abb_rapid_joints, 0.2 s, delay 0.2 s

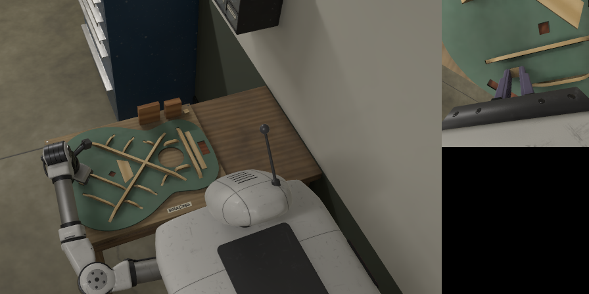R joints -91 95 67 94 72 98 37, 649 310 25, 21 -22 -95, -72 -70 0, 17. Torso joints 456. Base. Camera -342 364 1404, 54 -30 -78, -40 -91 7
MoveAbsJ [-90.7,94.5,67.2,94.4,71.9,98.2,36.8], vmax, fine, tool0;
g_MoveTo 16.7;
Set_torso [455.7];
Set_base [0.0,0.0,0.0];

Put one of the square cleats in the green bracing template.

MoveAbsJ [-91.0,94.2,67.4,94.8,72.1,98.0,36.9], vmax, fine, tool0;
g_MoveTo 0.0;
